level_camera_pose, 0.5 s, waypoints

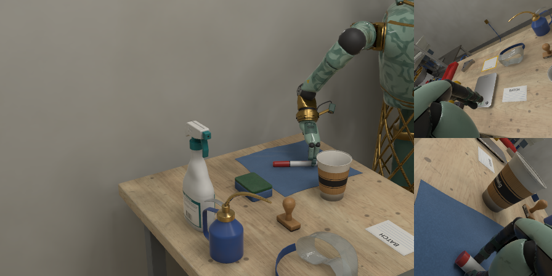R 280 821 1580, 0 100 0, -3 0 -100, 5, tips 13 25 104, 13 48 105, 5 37 55. L 517 488 1480, 0 100 0, 27 0 96, 81, tips 13 10 103, 18 -89 104, 3 -89 105. Camera 1739, -1 42 91, 100 3 0
R570705645500600500497500400005t500500500i500500500m500500500 L629622620500600500527500596081t500500500i500500500m500500500

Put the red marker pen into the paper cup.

R570699645502600500496500400000t502514496i502487495m500501498
